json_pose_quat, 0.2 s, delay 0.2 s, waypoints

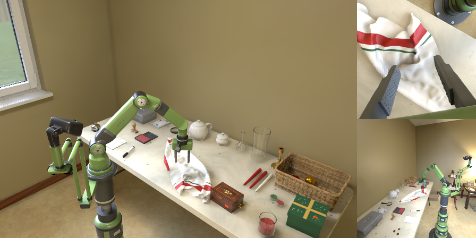R 438 91 173, 0 0 -100, -100 8 0, 60. Camera 364 -1301 1153, 3 89 -45, 100 -4 0
{"arm": {"position": [0.438, 0.091, 0.173], "rotation": [0.001, -0.677, 0.736, 0.000], "gripper": 0.060}}

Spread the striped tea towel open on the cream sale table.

{"arm": {"position": [0.438, 0.087, 0.167], "rotation": [0.001, -0.677, 0.736, 0.001], "gripper": 0.036}}
